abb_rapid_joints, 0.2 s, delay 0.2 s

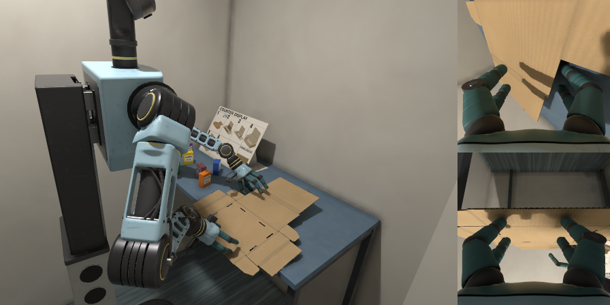R joints -31 34 -43 117 -49 -46 -17, 299 -135 815, 74 8 -67, -11 99 0, 81, tips 19 -49 131, 19 49 131, -19 48 131, -19 -49 131. L joints 48 26 -79 68 86 -25 -58, 557 11 853, 35 -65 -68, -2 72 -69, 81, tips 19 49 132, 19 -48 131, -19 -49 132, -19 49 132. Torso joints 810. Base. Camera -121 -760 1457, 51 76 -39, 84 -54 6
T_ROB_R: MoveAbsJ [-31.4,34.3,-42.6,116.9,-48.7,-45.8,-16.5], vmax, fine, tool0;
T_ROB_R: g_MoveTo 81.3;
T_ROB_R: Set_thumb [18.6,-48.8,130.7];
T_ROB_R: Set_index [18.6,48.7,131.0];
T_ROB_R: Set_middle [-18.6,48.4,130.9];
T_ROB_R: Set_ring [-18.6,-48.9,131.1];
T_ROB_L: MoveAbsJ [47.5,26.2,-79.1,68.3,86.3,-25.2,-57.6], vmax, fine, tool0;
T_ROB_L: g_MoveTo 81.5;
T_ROB_L: Set_thumb [18.6,49.2,131.5];
T_ROB_L: Set_index [18.6,-48.4,131.4];
T_ROB_L: Set_middle [-18.6,-48.6,131.6];
T_ROB_L: Set_ring [-18.6,49.2,131.6];
Set_torso [810.1];
Set_base [0.0,0.0,0.0];

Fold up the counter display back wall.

T_ROB_R: MoveAbsJ [-31.2,35.7,-42.3,121.7,-45.0,-48.7,-20.3], vmax, fine, tool0;
T_ROB_R: g_MoveTo 81.6;
T_ROB_R: Set_thumb [18.6,-49.1,130.7];
T_ROB_R: Set_index [18.6,48.6,130.9];
T_ROB_R: Set_middle [-18.6,49.1,130.5];
T_ROB_R: Set_ring [-18.6,-48.6,130.9];
T_ROB_L: MoveAbsJ [46.7,22.8,-79.1,64.9,85.8,-24.3,-58.0], vmax, fine, tool0;
T_ROB_L: g_MoveTo 40.8;
T_ROB_L: Set_thumb [18.6,26.0,129.5];
T_ROB_L: Set_index [18.6,-15.7,126.5];
T_ROB_L: Set_middle [-18.6,-16.0,126.7];
T_ROB_L: Set_ring [-18.6,16.6,126.8];
Set_base [-0.1,-0.1,0.0];
